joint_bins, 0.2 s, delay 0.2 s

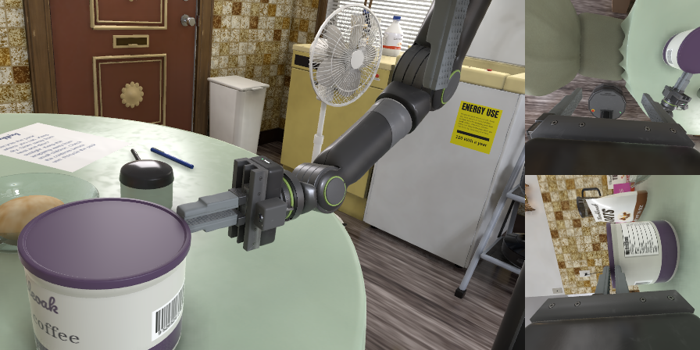R joints 11 7 54 25 27 -105, 628 -326 125, 99 -17 0, 0 0 -100, 9. L joints 61 -15 58 -1 -116 25, 620 -19 344, 0 0 -100, 0 -100 0, 110. Torso joints 857. Camera 928 44 386, -69 -61 -39, -69 72 10

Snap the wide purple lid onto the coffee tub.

128 128 128 128 128 128 52 128 128 128 128 128 128 255 128
